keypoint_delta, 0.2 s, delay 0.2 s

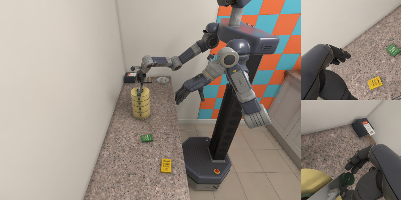R -93 615 1098, 0 100 0, -45 0 90, 35, tips 15 22 124, 24 71 126, 7 72 125, -10 40 66, -21 39 59. L 173 437 606, 0 100 0, 100 0 -3, 96, tips 15 12 123, 21 -106 124, 4 -106 125, -13 -107 122, -28 -104 102. Base. Camera 872, -2 58 81, 100 3 0

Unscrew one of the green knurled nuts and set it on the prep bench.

R500500500494500513506501488t500507500i500490500m500492500r500500500l500500500 L500500500 B500500500
